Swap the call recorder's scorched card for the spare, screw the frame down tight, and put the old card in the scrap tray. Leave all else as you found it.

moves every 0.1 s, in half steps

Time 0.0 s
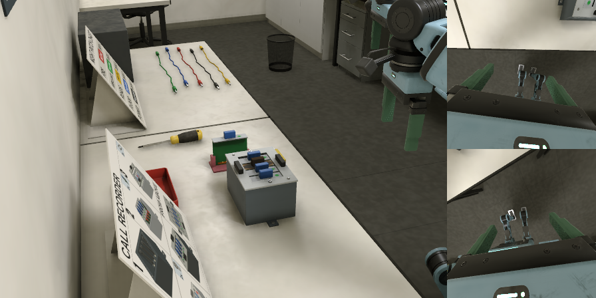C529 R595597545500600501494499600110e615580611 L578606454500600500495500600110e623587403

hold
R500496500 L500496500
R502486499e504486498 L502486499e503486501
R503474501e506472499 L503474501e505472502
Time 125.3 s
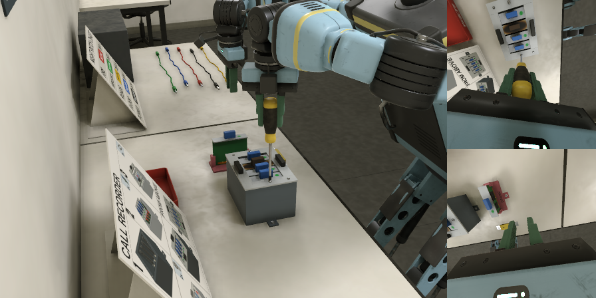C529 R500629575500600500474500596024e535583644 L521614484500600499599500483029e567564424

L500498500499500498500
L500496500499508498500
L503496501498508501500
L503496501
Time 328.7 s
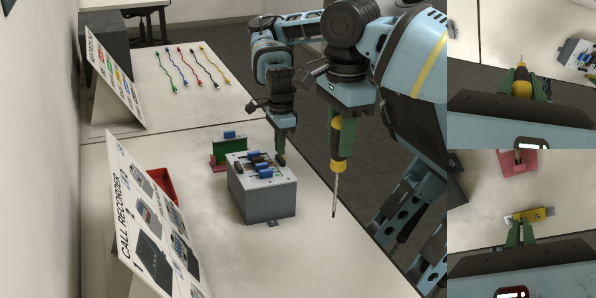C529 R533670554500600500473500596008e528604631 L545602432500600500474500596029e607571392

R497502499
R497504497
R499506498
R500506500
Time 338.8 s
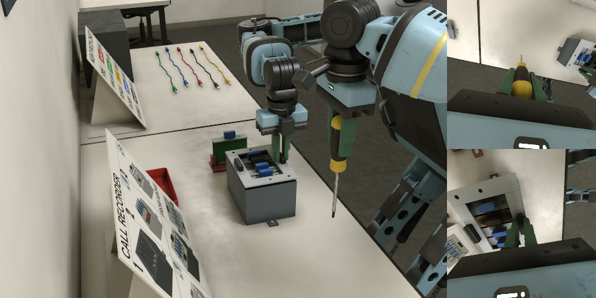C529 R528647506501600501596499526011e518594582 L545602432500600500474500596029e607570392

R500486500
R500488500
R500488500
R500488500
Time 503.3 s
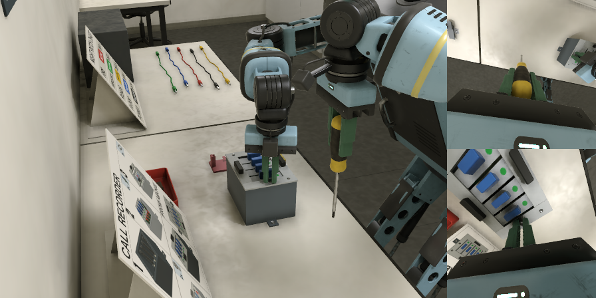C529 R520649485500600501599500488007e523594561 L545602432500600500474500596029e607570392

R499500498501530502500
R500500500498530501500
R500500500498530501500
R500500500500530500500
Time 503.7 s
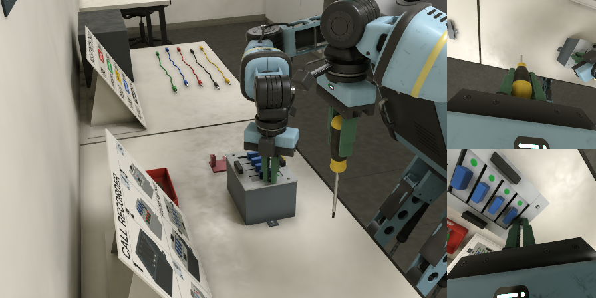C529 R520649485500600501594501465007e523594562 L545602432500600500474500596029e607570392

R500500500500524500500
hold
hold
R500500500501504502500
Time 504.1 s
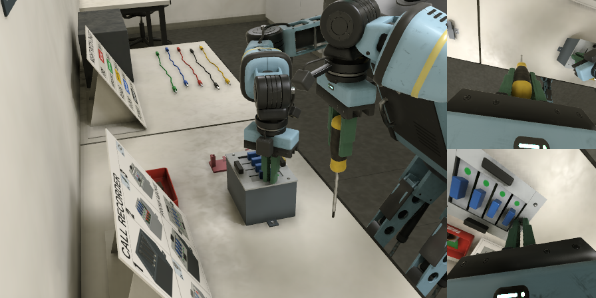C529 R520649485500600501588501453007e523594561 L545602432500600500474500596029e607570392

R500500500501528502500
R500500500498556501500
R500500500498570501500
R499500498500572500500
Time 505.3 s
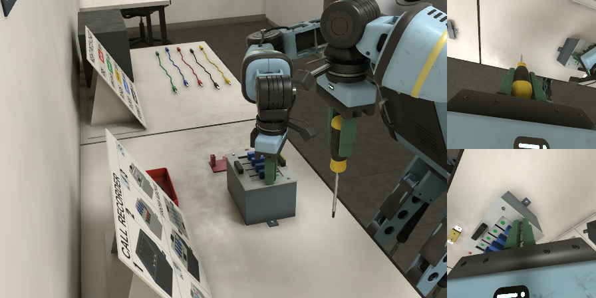C529 R521649485498600501462500408007e524597561 L545602432500600500474500596029e607570392

R500500500500572500500
R500500500500572500500
R500500500500570500500
R500500500501546502500
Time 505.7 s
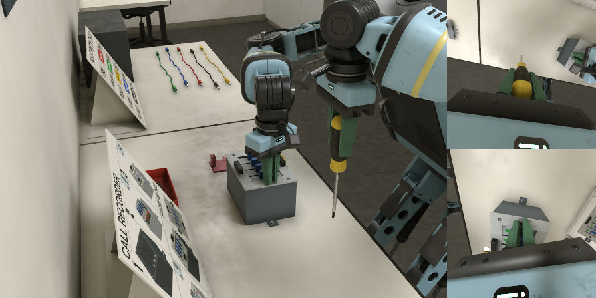C529 R521649485499600501419500441007e524598561 L545602432500600500474500596029e607570393

hold
R500500500500502500500
hold
R500500500500500500508
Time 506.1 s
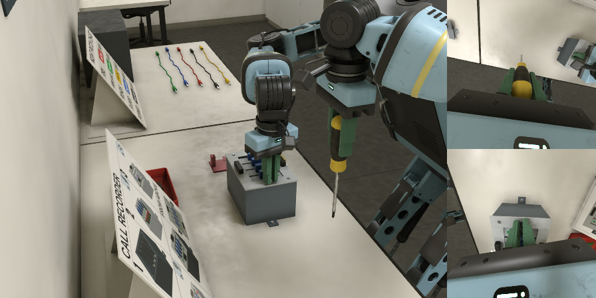C529 R521649485498600502415499448007e524598560 L545602432500600500474500596029e607570393

hold
hold
hold
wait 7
R500500500500488500500
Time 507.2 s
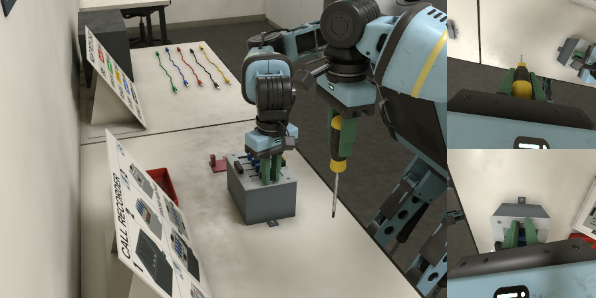C529 R521649485498600502415500447015e524598560 L545602432500600500474500596029e607570393

R500500500500464500500
R498500501500446500500
R498500501502440499500
R500500500502440499500
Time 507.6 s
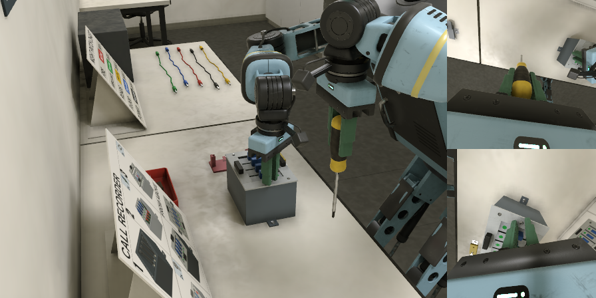C529 R521649485498600502443500418015e524597560 L545602432500600500474500596029e607570393

R500500500499440498500
R500500500499440498500
R500500500500440500500
R502500499500440500500
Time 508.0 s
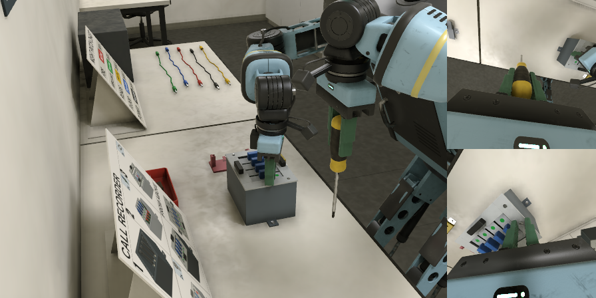C529 R520650485498600501480500402015e524597561 L545602432500600500474500596029e607570393

R500500500502440499500
R500500500502438499500
R500500500500440500500
R498500501500440500500
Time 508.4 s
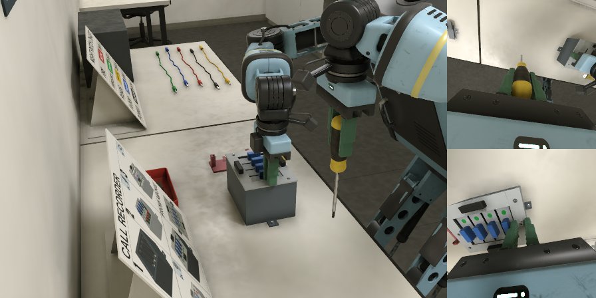C529 R520650485498600501532501405015e523596561 L545602432500600500474500596029e607570392

R500500500500440500500
R500500500501440497500
R500500500501438497500
R500500500500440500500
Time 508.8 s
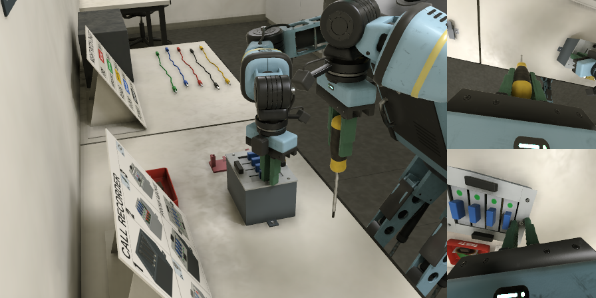C529 R520650485499600500572501430015e523595561 L545602432500600500474500596029e607570393

R500500500500440500500
R500500500502440499500
R502500499502440499500
R502498499500440500500
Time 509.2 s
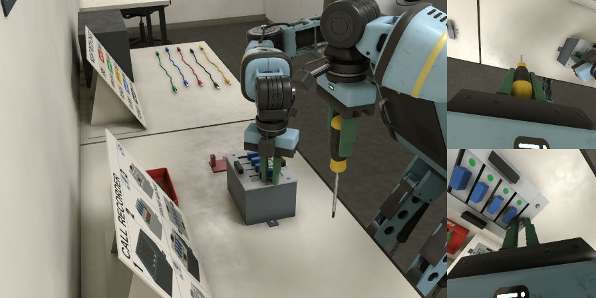C529 R520650485499600501593501464015e523594561 L545602432500600500474500596029e607570393

R500498500499440498500
R499500503499440498500
R500500500500440500500
R500500500502440499500
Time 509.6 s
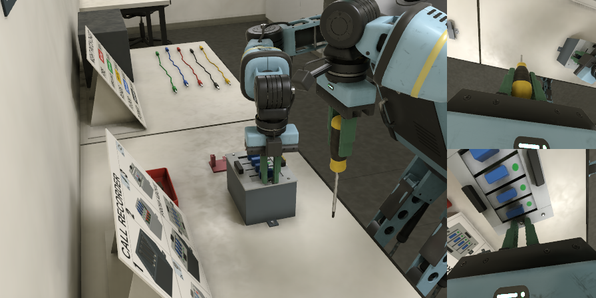C529 R520649484499600500599501515015e523593562 L545602432500600500474500596029e607570393

R500500500502438499500
R500500500500438500500
R500500500500452500500
R501500502500476500500
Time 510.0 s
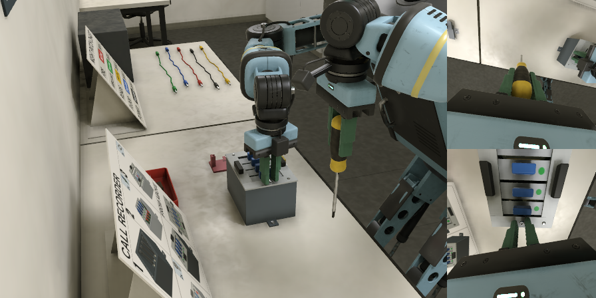C529 R520649485499600501586500552015e523593562 L545602432500600500474500596029e607570392

hold
R500500500
hold
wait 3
R499500498502500499497
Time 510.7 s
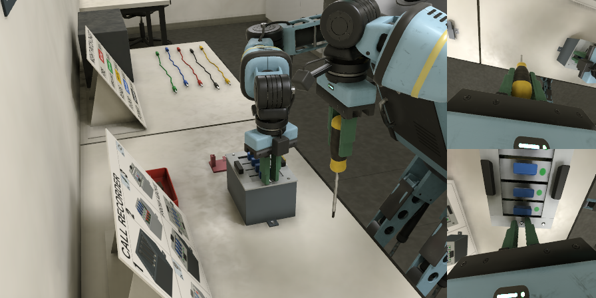C529 R520649485499600501585500552015e523593562 L545602432500600500474500596029e607570393

hold
R500500500500500500497
hold
R498500501500500500497
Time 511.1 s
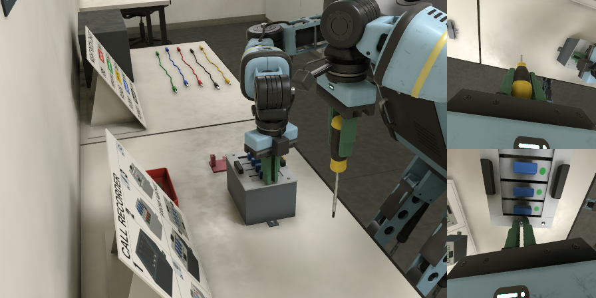C529 R520649484500600501585500553008e523593561 L545602432500600500474500596029e607570392

hold
hold
R500500500
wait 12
R500500500498516501500
R500500500498546501500
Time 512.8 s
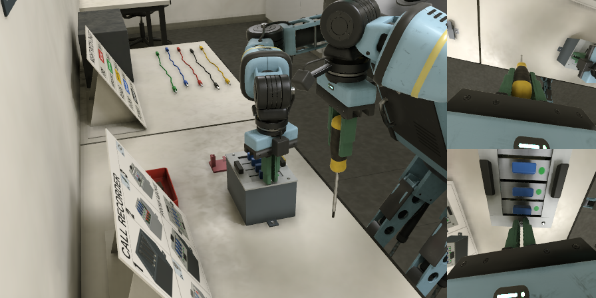C529 R520649484500600501586500551008e523593561 L545602432500600500474500596029e607570393

R500500500500570500500
R498500501500578500500
R498500501498578501500
R498500501499578503500
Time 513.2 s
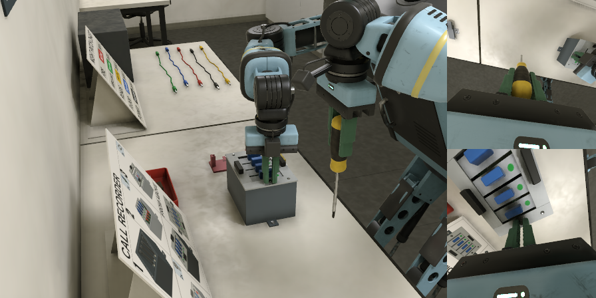C529 R520649484500600500600500495008e523594562 L545602432500600500474500596029e607570392

R500500500501578502500
R500500500501578502500
R500500500498578501500
R500500500498578501500
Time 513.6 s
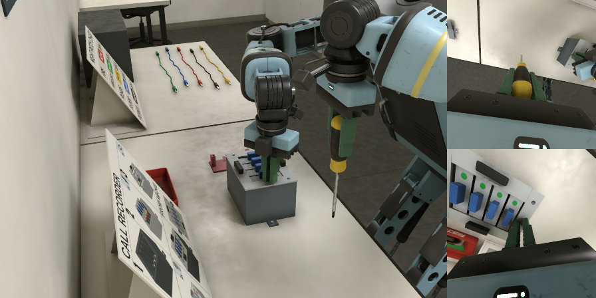C529 R520649485499600500579501439008e523595561 L545602432500600500474500596029e607570393

R500500500501578502500
R500500500501578502500
R500500500498576501500
R500500500498578501500
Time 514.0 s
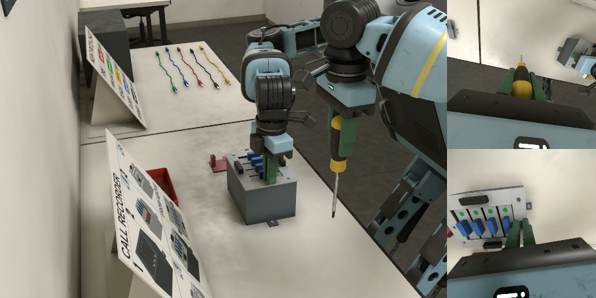C529 R520649485498600501539501408008e523596561 L545602432500600500474500596029e607570393

R500500500499580503500
R500500500501578502500
R500500500500578500500
R500500500498578501500
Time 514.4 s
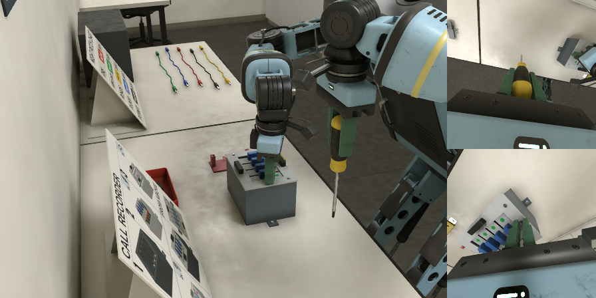C529 R520649485498600502472501404008e524597561 L545602432500600500474500596029e607570393

R500500500498578501500
R500500500498578501500
R500500500498578501500
R500500500500562500500
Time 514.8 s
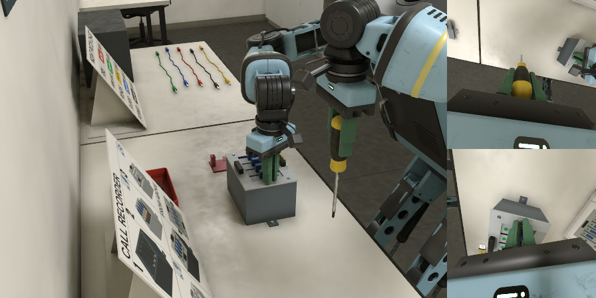C529 R521649485498600501428500431008e524598561 L545602432500600500474500596029e607570392

R500500500500532500500
hold
hold
R500500500500500500507
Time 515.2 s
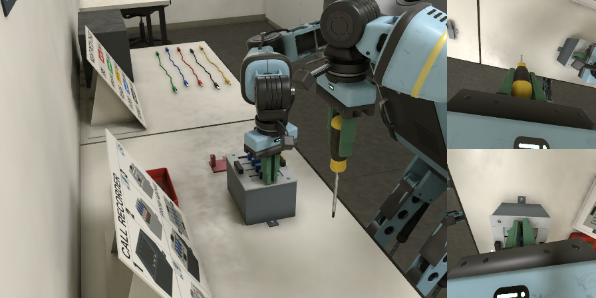C529 R521649485499600502415500448007e524599561 L545602432500600500474500596029e607570392

hold
hold
hold
hold
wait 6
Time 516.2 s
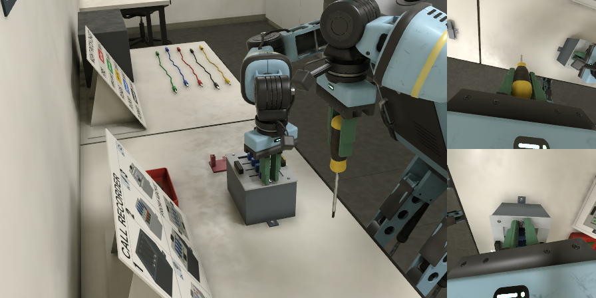C529 R521649485499600502415500448014e524599561 L545602432500600500474500596029e607570393

R500500500500488500500
R500500500500464500500
R500500500500446500500
R500500500502440499500
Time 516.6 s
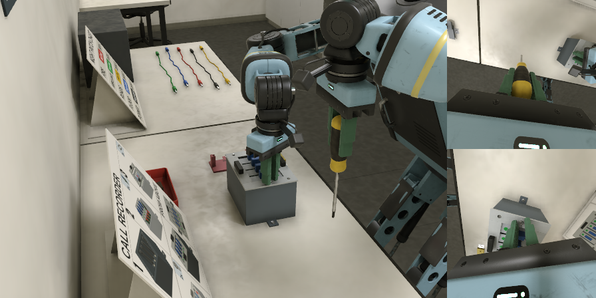C529 R521649485498600502434500425014e524598561 L545602432500600500474500596029e607570393

R500500500502440499500
R500500500499440498500
R500500500499440498500
R500500500500440500500
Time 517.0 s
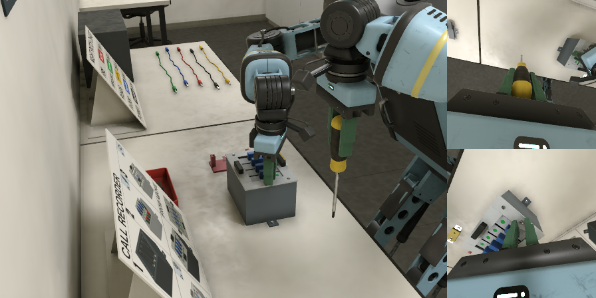C529 R520649485499600501474501403014e524597561 L545602432500600500474500596029e607570392

R501500497502438499500
R502500499502440499500
R502500499500440500500
R500500500500440500500
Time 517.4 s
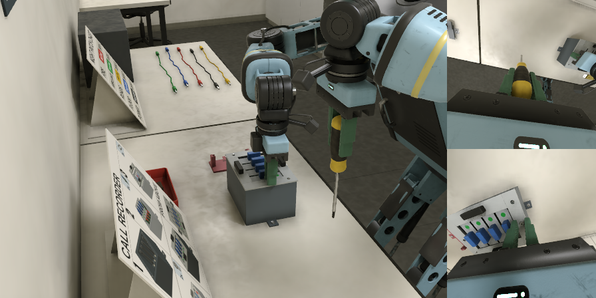C529 R521650485498600501515501401014e524596561 L545602432500600500474500596029e607570392

R500500500500440500500
R500500500499440498500
R498500501501440497500
R498500501502438499500
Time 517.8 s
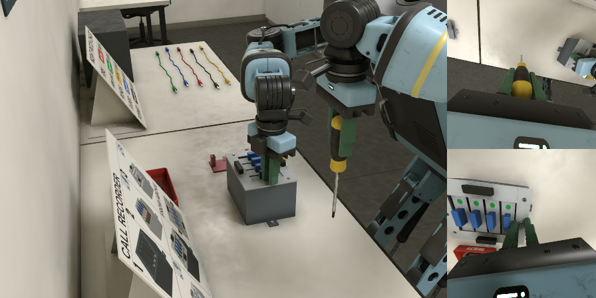C529 R520650485499600501562501422014e523595561 L545602432500600500474500596029e607570392

R500500500500438500500
R502500499500440500500
R500500500502440499500
R500500500502440499500
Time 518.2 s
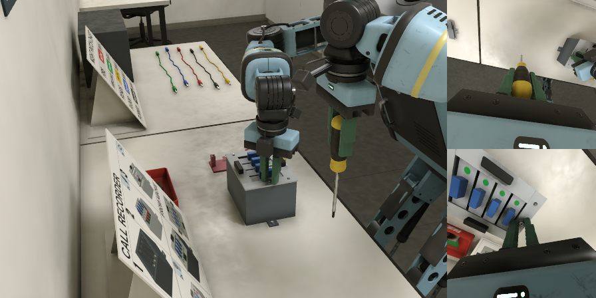C529 R520650485499600501591502458014e523594561 L545602432500600500474500596029e607570393

R500500500499440498500
R500500500499440498500
R500498500500440500500
R500498500500440500500
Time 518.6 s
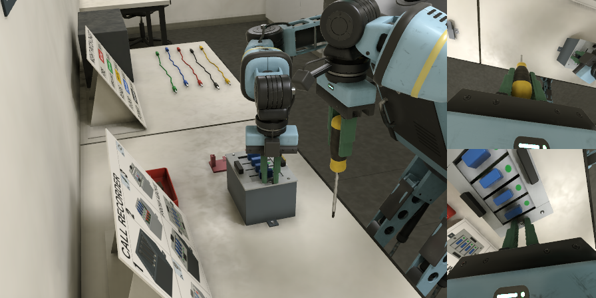C529 R520649485499600501600501503014e523594561 L545602432500600500474500596029e607570393

R500500500502440499500
R500500500502440499500
R502500499500440500500
R500500500499452498500
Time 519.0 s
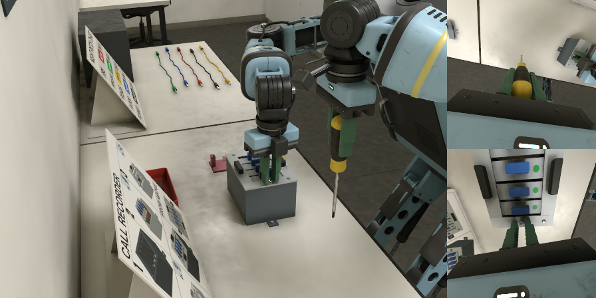C529 R520649484499600501589501546014e523593561 L545602432500600500474500596029e607570392

R500500500499476498500
R500500500500494500500
hold
hold
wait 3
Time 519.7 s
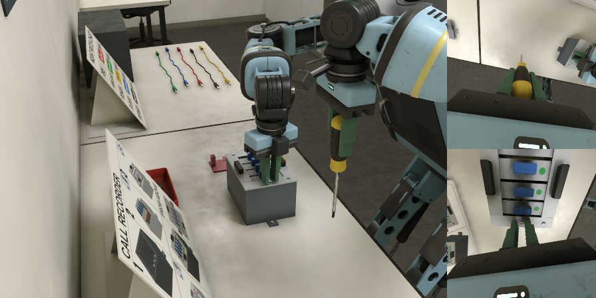C529 R520649484499600501586500552014e523593561 L545602432500600500474500596029e607570393

R500500500500500500497
hold
R500500500500500500497
hold
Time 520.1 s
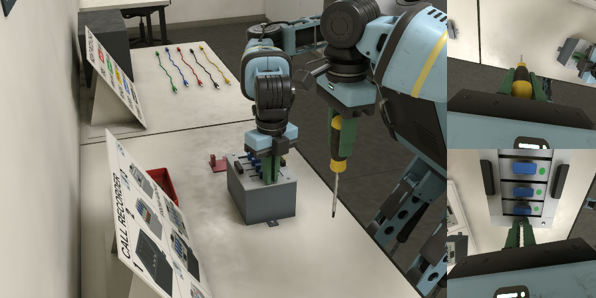C529 R520649484499600501586500552008e523593561 L545602432500600500474500596029e607570393

R500500500500500500497
hold
hold
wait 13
R500500500500514500500
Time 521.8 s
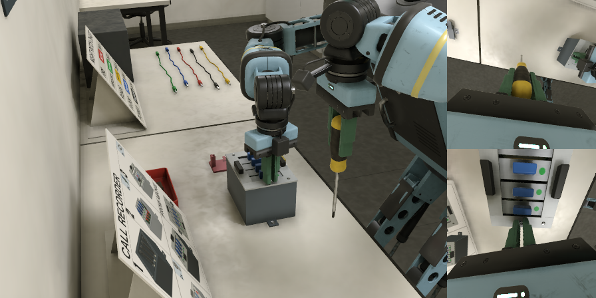C529 R520649484499600501586500552007e523593561 L545602432500600500474500596029e607570393

R500500500500546500500
R500500500500570500500
R500500500498578501500
R500500500499578503500
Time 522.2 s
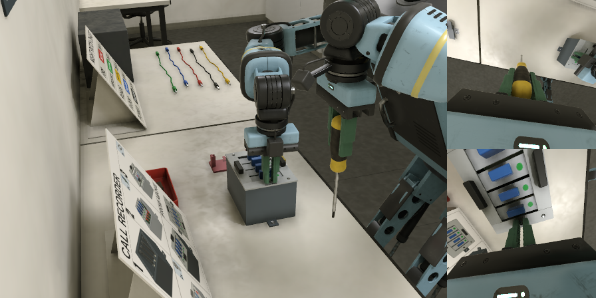C529 R520649485499600500600501509007e523594561 L545602432500600500474500596029e607570392

R500500500501578502500
R500500500500578500500
R500500500498578501500
R500500500499578503500
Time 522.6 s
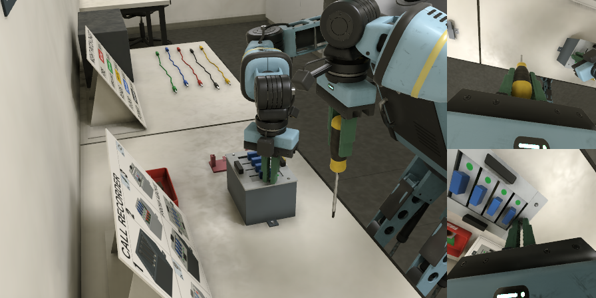C529 R520649485499600501587501451007e523594561 L545602432500600500474500596029e607570393

R500500500499578503500
R500500500498578501500
R500500500500578500500
R500500500500578500500
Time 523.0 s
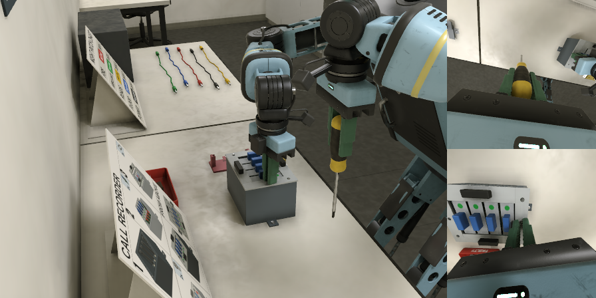C529 R520649485499600501545502411007e523595561 L545602432500600500474500596029e607570392

R500500500498578501500
R500500500498578501500
R500500500500578500500
R500500500501578502500
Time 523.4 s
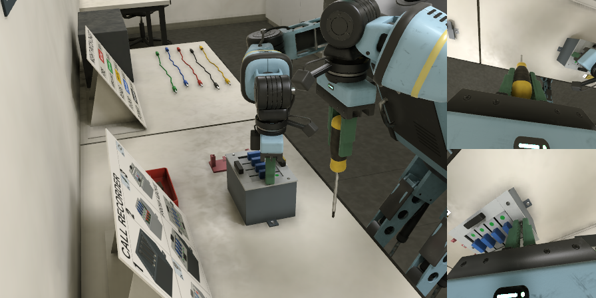C529 R520649485499600501487501401007e524597561 L545602432500600500474500596029e607570393

R500500500499578503500
R500500500498580501500
R500500500498580501500
R500500500500578500500
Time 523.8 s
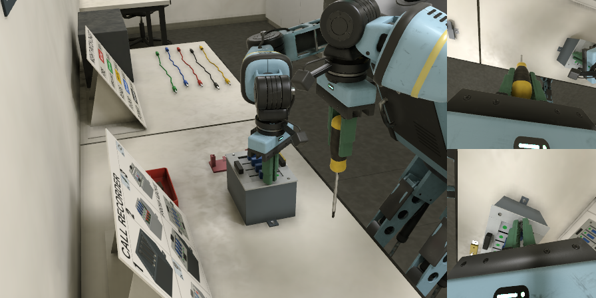C529 R521649485498600501433500426007e524598561 L545602432500600500474500596029e607570392

R500500500500562500500
R500500500500532500500
hold
hold
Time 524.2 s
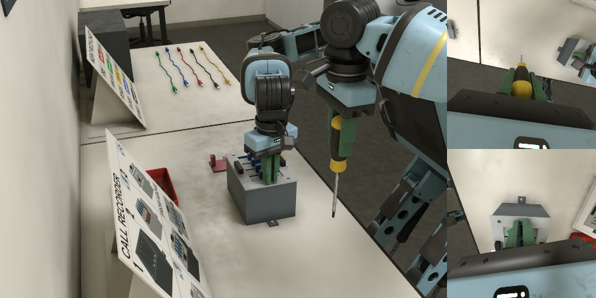C529 R521649485499600502414500448007e524599560 L545602432500600500474500596029e607570392

R500500500500500500508
hold
hold
hold
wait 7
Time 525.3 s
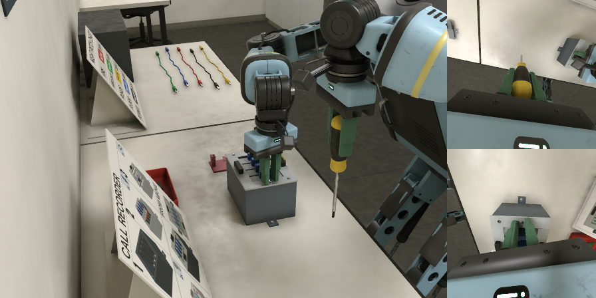C529 R521649485499600502414500448015e524599560 L545602432500600500474500596029e607570393

R500500500500488500500
R500500500500464500500
R500500500500446500500
R500500500502440499500
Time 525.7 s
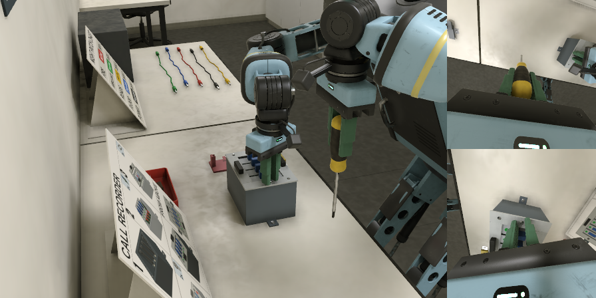C529 R521649485499600502429500429015e524598561 L545602432500600500474500596029e607570393

R500500500502440499500
R500500500500440500500
R500500500499440498500
R500500500501440497500
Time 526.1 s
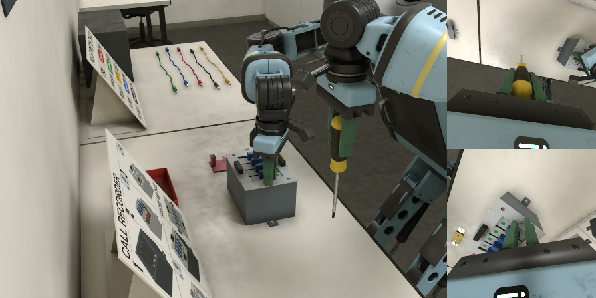C529 R521649485499600501468501405015e524597561 L545602432500600500474500596029e607570392

R500500500502440499500
R500500500500440500500
R500500500500440500500
R498500501500438500500
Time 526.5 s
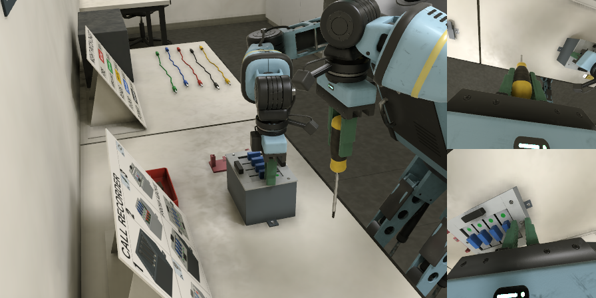C529 R520650485498600502514502401015e524596561 L545602432500600500474500596029e607570392

R500500500500438500500
R500500500502440499500
R500500500501440497500
R500500500499440498500
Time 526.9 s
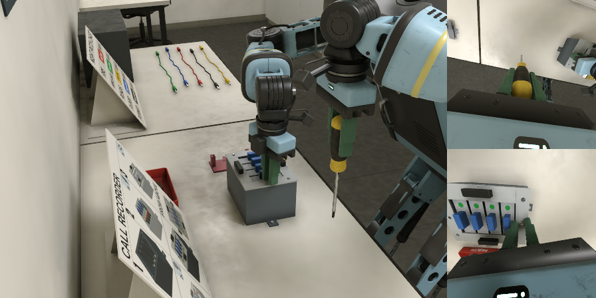C529 R520649485499600501558502418015e523595561 L545602432500600500474500596029e607570393

R500500500500440500500
R502500499502440499500
R502500499502440499500
R500500500500440500500
